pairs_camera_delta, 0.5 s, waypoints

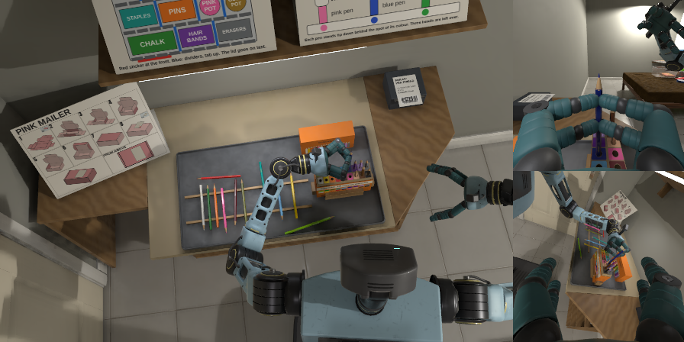R 471 57 1459, -82 2 57, -10 -99 -11, 112, tips 19 -66 131, 19 66 131, -19 66 131, -19 -66 131. L 291 -40 1652, 99 -14 -5, 11 91 -39, 0, tips 19 7 108, 19 -7 108, -19 -6 108, -19 7 108. Base. Camera 1729, -10 -38 -92

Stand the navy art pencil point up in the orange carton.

R: position x=+0 y=+0 z=+0 rotation rx=+0.0 ry=+0.1 rz=+0.0 index index_x=+0 index_y=+0 index_z=+0 middle middle_x=+0 middle_y=+0 middle_z=+0 ring ring_x=+0 ring_y=+0 ring_z=-1 | L: position x=+2 y=+9 z=+21 rotation rx=+0.6 ry=-0.2 rz=+0.0 thumb thumb_x=+0 thumb_y=-5 thumb_z=-4 index index_x=+0 index_y=+8 index_z=-6 middle middle_x=+0 middle_y=+8 middle_z=-6 ring ring_x=+0 ring_y=-8 ring_z=-7 | base forward=+0 left=+0 turn_left=+0.0
